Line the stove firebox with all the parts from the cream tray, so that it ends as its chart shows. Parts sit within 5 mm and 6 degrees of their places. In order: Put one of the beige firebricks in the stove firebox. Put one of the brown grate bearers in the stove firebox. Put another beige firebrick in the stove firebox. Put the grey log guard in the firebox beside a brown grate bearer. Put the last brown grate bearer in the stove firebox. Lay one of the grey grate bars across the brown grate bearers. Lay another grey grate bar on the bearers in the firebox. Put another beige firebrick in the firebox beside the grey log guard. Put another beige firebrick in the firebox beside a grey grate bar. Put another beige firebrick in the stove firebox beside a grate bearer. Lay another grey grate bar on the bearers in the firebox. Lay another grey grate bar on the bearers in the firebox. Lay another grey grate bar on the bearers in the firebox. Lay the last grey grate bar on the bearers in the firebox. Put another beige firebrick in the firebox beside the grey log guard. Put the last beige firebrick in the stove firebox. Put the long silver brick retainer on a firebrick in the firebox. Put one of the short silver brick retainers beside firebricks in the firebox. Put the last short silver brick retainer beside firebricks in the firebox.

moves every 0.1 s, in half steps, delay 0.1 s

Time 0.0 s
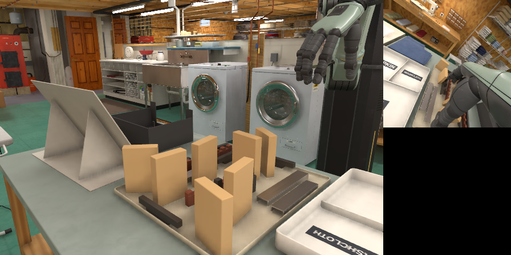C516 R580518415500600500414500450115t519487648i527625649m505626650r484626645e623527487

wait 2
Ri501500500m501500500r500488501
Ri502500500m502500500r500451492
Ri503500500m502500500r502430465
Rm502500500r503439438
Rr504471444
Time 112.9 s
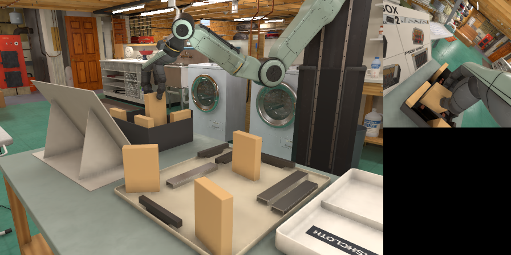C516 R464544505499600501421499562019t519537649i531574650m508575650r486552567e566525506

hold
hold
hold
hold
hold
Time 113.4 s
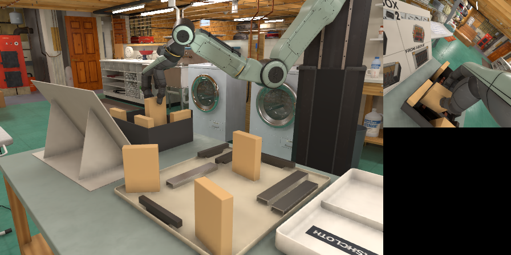C516 R464547504499600501422499562019t519537649i531574650m508575650r486552567e568526506

R502496500500502500500
hold
hold
R506494490500504500500
R510494480500508502500
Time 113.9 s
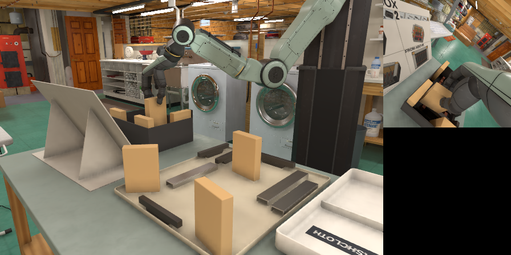C516 R464547504499600501422499563019t519537649i531574650m508575650r486552567e568526506

R510498480500508502500
R512500484500510500500
R514502486498514498500
R514504486498514496500
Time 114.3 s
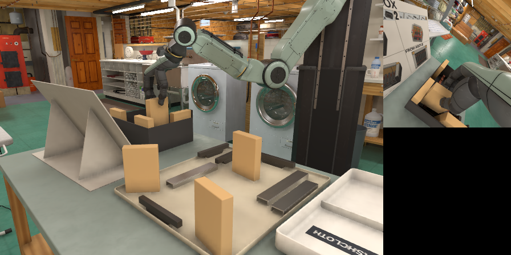C516 R466547501498600501427498568019t519537649i531574650m508575650r486552567e569526503

R516514486498508498500
R516524488
R510530494498502498500
R502530500
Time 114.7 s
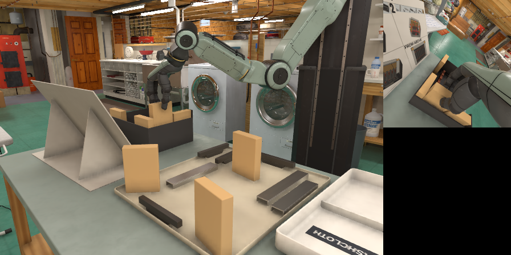C516 R470551498500600499432500573019t519537649i531574650m508575650r486552567e570527502

R500528502498500498500
R500524500
R502518498500500502500
R504514498502500502500t505532488
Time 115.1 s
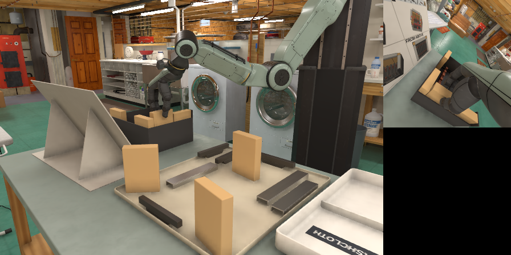C516 R470558498501600498432502573019t519537649i531574650m508575650r486552567e572528502

R504510498504500504500
R502508498
R502504498502500502500
hold
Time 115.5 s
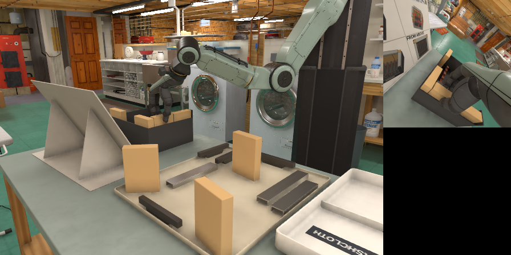C516 R470562497499600500432499573019t520537649i531574650m508575650r486552567e574529502

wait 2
R500498500t502517495i499491497m499492497
Rt501500500i500499500m500499500
R502496500t500499500i500501500m500501500
R502494500
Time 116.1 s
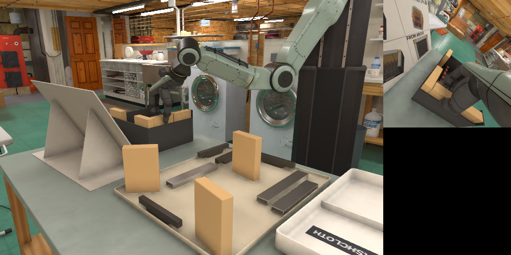C516 R470562497498600501432498573021t520535649i531575651m508575650r486552567e574530502

R502492500t500500499i500501500m500501500
R500488500i500501500
R500478500t500496500i500505500m500505500r500500501
R502470498500498500500t500493500i499508499m500508499r500498505
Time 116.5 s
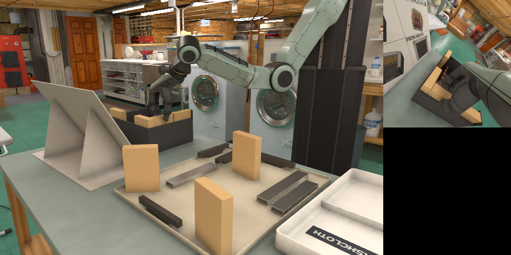C516 R470560497498600501432498573024t520534648i531577651m508577651r486552567e574529502

R500466490500490498500t500494500i500506499m500506499r500499506
R498464476502480498500t500498500r500499506
R497472456502464498500r500499506
R497482440504448496500r500499505
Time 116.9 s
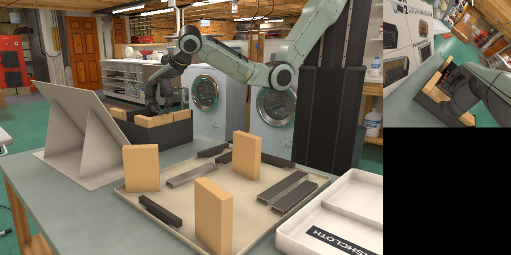C516 R470552493499600502424498565036t520528649i531584650m508584650r486551574e572528501

R495488430504438496500i500499500r500498505
R493490424504434498500
R493492422504432500500
R493494420504432500500
